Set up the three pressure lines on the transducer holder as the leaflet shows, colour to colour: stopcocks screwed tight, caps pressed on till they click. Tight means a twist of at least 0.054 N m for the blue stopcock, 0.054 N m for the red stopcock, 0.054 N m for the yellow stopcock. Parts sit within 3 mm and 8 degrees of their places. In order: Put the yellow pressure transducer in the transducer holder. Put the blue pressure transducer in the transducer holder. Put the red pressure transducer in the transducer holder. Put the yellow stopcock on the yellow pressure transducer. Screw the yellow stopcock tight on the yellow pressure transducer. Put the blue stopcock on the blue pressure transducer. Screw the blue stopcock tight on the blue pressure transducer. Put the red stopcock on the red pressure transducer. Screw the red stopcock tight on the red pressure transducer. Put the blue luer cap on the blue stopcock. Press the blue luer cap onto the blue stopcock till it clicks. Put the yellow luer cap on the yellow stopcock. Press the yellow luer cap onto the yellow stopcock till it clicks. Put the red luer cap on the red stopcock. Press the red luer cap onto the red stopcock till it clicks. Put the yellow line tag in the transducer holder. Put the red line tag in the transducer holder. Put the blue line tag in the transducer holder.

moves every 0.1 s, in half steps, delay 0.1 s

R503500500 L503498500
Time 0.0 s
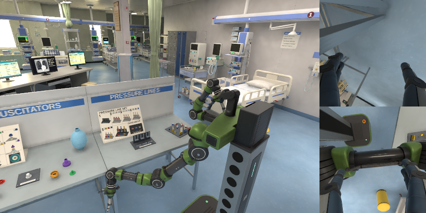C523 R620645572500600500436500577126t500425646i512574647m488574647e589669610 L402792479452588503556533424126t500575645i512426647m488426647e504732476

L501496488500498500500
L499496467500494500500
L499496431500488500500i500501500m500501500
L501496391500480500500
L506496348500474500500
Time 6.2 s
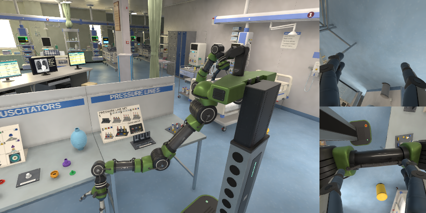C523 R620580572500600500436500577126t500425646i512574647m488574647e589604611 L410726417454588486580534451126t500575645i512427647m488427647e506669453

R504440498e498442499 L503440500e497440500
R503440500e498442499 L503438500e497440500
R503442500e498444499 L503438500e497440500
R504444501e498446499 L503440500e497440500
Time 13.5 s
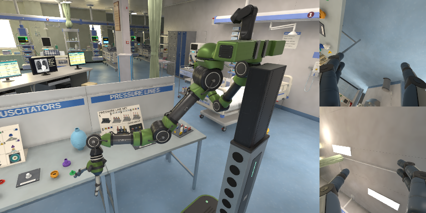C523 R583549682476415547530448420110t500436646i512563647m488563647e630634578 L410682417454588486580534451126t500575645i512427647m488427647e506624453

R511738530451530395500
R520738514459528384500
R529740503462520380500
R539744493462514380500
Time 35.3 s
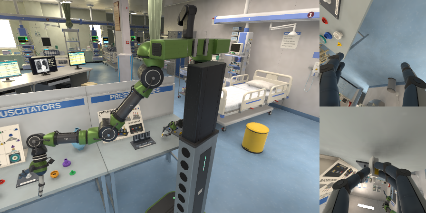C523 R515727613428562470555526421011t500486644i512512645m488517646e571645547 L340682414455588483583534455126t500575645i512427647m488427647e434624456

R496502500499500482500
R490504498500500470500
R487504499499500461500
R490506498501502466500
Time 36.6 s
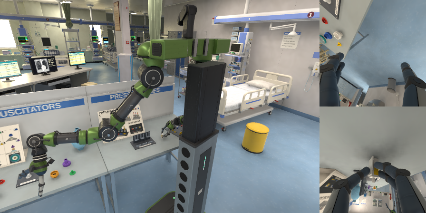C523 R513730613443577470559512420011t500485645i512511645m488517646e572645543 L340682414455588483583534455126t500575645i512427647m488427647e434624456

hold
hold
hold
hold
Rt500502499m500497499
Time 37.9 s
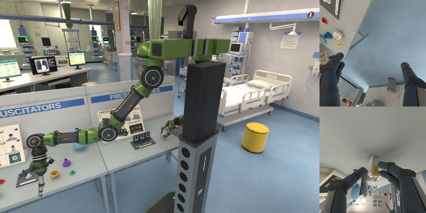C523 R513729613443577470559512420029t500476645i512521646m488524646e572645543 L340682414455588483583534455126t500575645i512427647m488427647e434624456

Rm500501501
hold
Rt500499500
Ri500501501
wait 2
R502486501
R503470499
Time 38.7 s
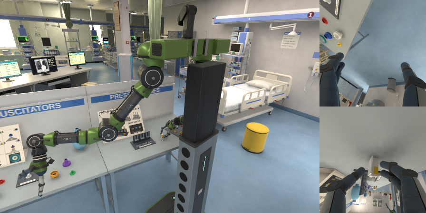C523 R513729613443577470559512420033t500474645i512525647m488525647e572645543 L340682414455588483583534455126t500575645i512427647m488427647e434624456

R501450498503498499500
R501438498508494497500
R499444497523480488500
R498458495538466477500i500499500m500499500
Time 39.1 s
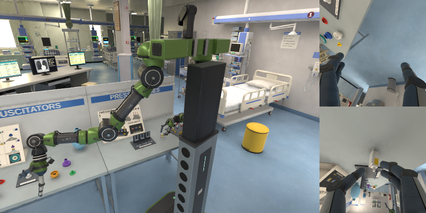C523 R513722613445578471560514421033t500474645i512525647m488525647e573645540 L340682414455588483583534455126t500575645i512427647m488427647e434624456

R495470491552446464500t500501500
R492480488561434454500
R490484487559428449500
R490488487552428450500
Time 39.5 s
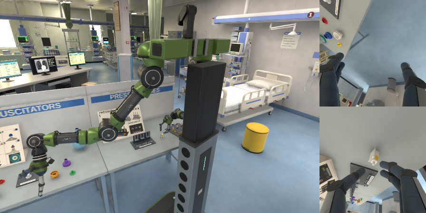C523 R513718611468593482582518445032t500475645i512524647m488524647e576644536 L340682414455588483583534455126t500575645i512427647m488427647e434624456

R490490487541436454500
R493494486532448461500
R496504490520464474500
R499510493511480485500
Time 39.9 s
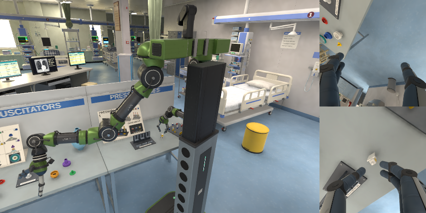C523 R512717609495600497597504478032t500475645i512524647m488524647e578644537 L340682414455588483583534455126t500575645i512427647m488427647e434624456

R502512496503490493500
hold
hold
R502500501500500500500
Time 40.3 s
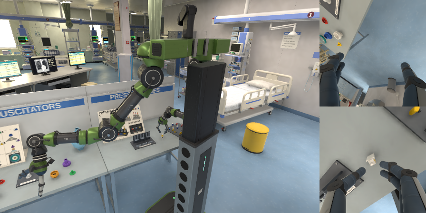C523 R512719609500600500599500484032t500475645i512524647m488524647e578644538 L340682414455588483583534455126t500575645i512427647m488427647e434624456

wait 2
R499514497500504500500
R497526497500508500500t500504500i500495500m500495500
R498538495500508500500
R499540497t500508500i500492500m500492500
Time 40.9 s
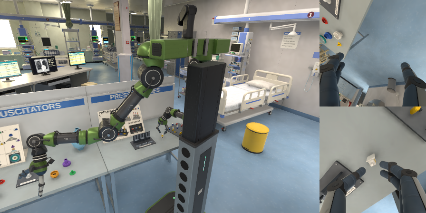C523 R511720609500600500599500483030t500476645i512523647m488523647e578644538 L340682414455588483583534455126t500575645i512427647m488427647e434624456

R501532498t500501500i500498499m500498499
R503522499t500504499i500496499m500496499
R503512499t500504500i500495500m500495500
Ri500496500m500496500
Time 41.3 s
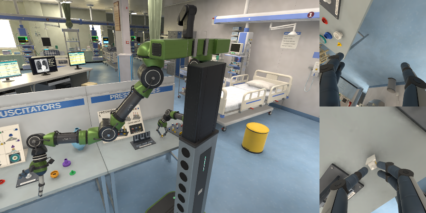C523 R511726608500600500598500481019t500481645i512517646m488517646e578644539 L340682414455588483583534455126t500575645i512427647m488427647e434624456

Rt500503500i500496500m500496500
Rt500502500i500499500m500499500
Rt500503499i500497499m500497499
Rt500507497i500494498m500495498
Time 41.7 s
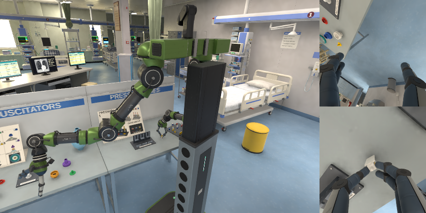C523 R511726608500600500598500481011t500485645i512514647m488513646e578644539 L340682414455588483583534455126t500575645i512427647m488427647e434624456

Rt500509496i500492497m500493497
hold
Ri500490497
Rt500506498i500490496
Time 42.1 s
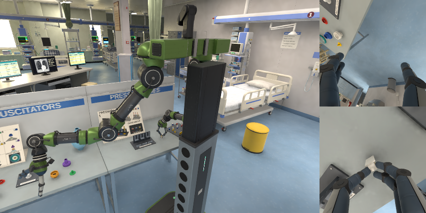C523 R511726608500600500598500481005t500488644i512514647m488507644e578644539 L340682414455588483583534455126t500575645i512427647m488427647e434624456

hold
Ri500489496m500499500
hold
hold
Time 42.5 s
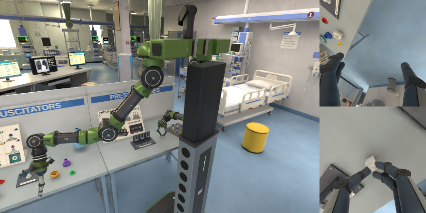C523 R511726608500600500598500481004t500488644i512514647m488506643e578644539 L340682414455588483583534455126t500575645i512427647m488427647e434624456

R503480499
R501458498
R488420493503494497500
R467390486507486494500
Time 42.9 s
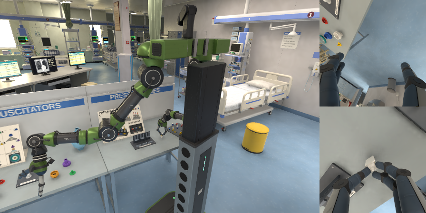C523 R511723608500600500598500481004t500488644i512514647m488505643e578644539 L340682414455588483583534455126t500575645i512427647m488427647e434624456

R432378471512474488500
R401380456516466483500
R375402442518460479500
R364426436516462478500
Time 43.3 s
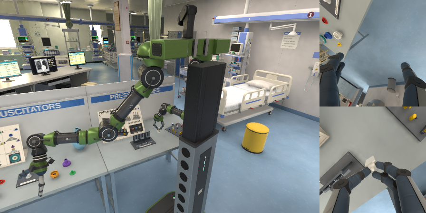C523 R500706604506600507600494494004t500488644i512514647m488505643e579644540 L340682414455588483583534455126t500575645i512427647m488427647e434624456

R372458439512470481500
R390484447507478488500
R426508464505488493500
R458520480
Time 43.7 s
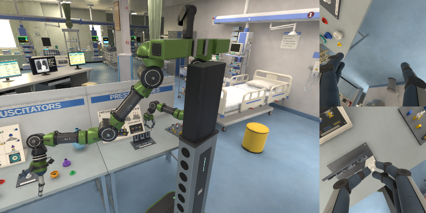C523 R481699595515598515598484509004t500488644i512514647m488505643e569645549 L340682414455588483583534455126t500575645i512427647m488427647e434624456

R484522491500498500500
R495516496
hold
hold
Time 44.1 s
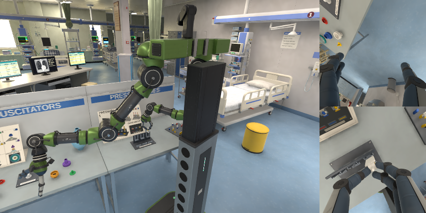C523 R477702594515598516598483510004t500488644i512514647m488505643e565645551 L340682414455588483583534455126t500575645i512427647m488427647e434624456

hold
Ri500488495
hold
hold
R504502502503502497500
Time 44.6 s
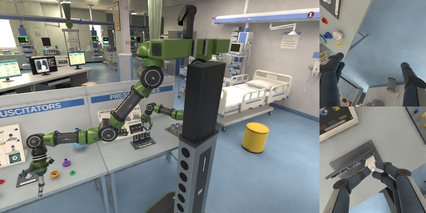C523 R477703594515598516598483511004t500488644i512514646m488505643e565645551 L340682414455588483583534455126t500575645i512427647m488427647e434624456

R502506505509508493500
R501508507514512488500
R500508504513510490500
R501508503
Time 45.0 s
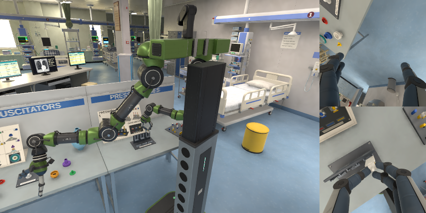C523 R477703594518597519598480507004t500488644i512514646m488505643e564645551 L340682414455588483583534455126t500575645i512427647m488427647e434624456

R501506503
R502504505t500505499
R501502507
R499500508
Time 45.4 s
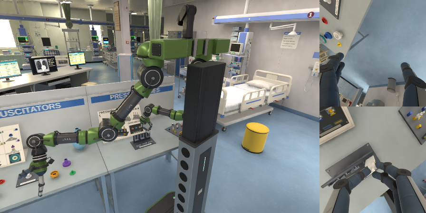C523 R477705595521595522597477504004t500488644i512513646m488505643e563645551 L340682414455588483583534455126t500575645i512427647m488427647e434624456

R498500506
R497500501
R496502498t500507497m500499500
R497502497500498500500
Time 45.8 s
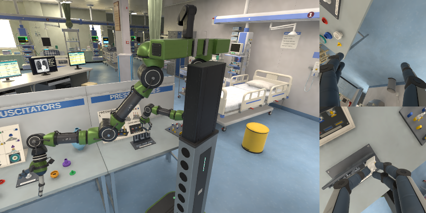C523 R477705596521595522597477504005t500487645i512513646m488505643e562644552 L340682414455588483583534455126t500575645i512427647m488427647e434624456

R499502497500496500500
hold
R500500496
R498500495
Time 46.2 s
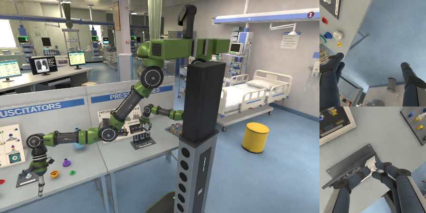C523 R476705595521595522597477505004t500488644i512513646m488504643e562644552 L340682414455588483583534455126t500575645i512427647m488427647e434624456

hold
R497500497499498502500
R502500501493498506500
R507500505486500512500
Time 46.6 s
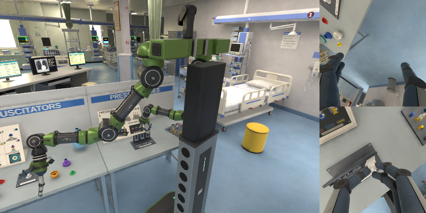C523 R475705595521595522597477506004t500488644i512513646m488504643e562644552 L340682414455588483583534455126t500575645i512427647m488427647e434624456

R513500510481500518500
R514502513479500519500
R515504511480500517500
R513508510483500514500
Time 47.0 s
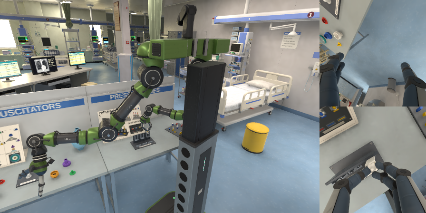C523 R476706595514598515599485508004t500488644i512513646m488504643e564645551 L340682414455588483583534455126t500575645i512427647m488427647e434624456

R511510509488500512500
R508514506
R506516502
R504516502
